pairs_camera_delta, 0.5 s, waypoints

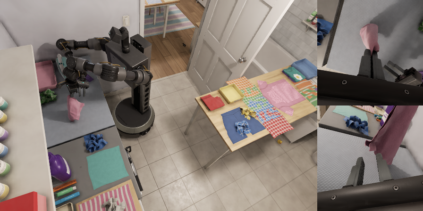R -647 -88 1514, 14 95 -27, -72 -9 -69, 26. L -632 -74 1305, -31 64 70, -54 -73 42, 2. Base. Camera 2238, 9 -56 -83

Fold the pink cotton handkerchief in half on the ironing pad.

R: position x=+0 y=+0 z=+0 rotation rx=+0.0 ry=+0.1 rz=-0.1 grip=+3 | L: position x=+0 y=+0 z=+0 grip=+1 | base forward=+0 left=+0 turn_left=+0.0
